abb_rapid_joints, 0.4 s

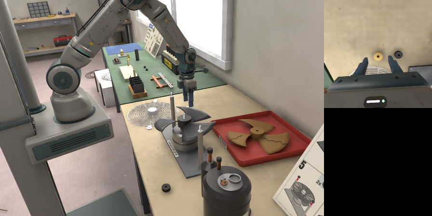R joints 15 43 12 104 -15 35 20, 566 -53 46, 0 0 -100, -23 -97 0, 59. Torso joints 514. Camera -35 -970 560, 40 80 -44, 87 -48 -8
MoveAbsJ [15.3,43.0,12.3,104.1,-15.1,34.5,19.7], vmax, fine, tool0;
g_MoveTo 58.9;
Set_torso [513.9];

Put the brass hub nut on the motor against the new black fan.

MoveAbsJ [15.4,46.6,12.4,103.3,-17.3,32.0,21.4], vmax, fine, tool0;
g_MoveTo 45.9;
